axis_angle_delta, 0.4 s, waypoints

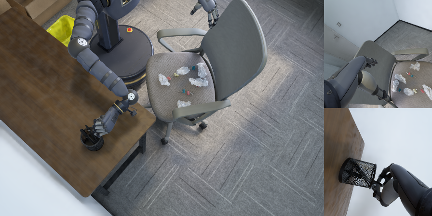R 523 -689 854, -63 -70 -33, 68 -71 21, 0, tips 17 35 106, 19 55 107, 6 45 63, -10 43 56, -22 42 51. L 584 29 1005, 0 0 -100, -100 0 0, 96, tips 15 12 123, 21 -106 124, 4 -106 125, -13 -107 122, -28 -104 102. Camera 930 -815 1927, -20 35 -92, 78 63 7

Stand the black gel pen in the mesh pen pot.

right position: -0.4 0.3 0.2; gripper: 0.4; thumb: 0.0 -0.3 0.1; index: 0.0 0.3 0.0; middle: 0.0 0.0 0.0; ring: 0.0 0.0 0.0; little: 0.1 0.0 0.0
left position: 0.0 0.0 0.0
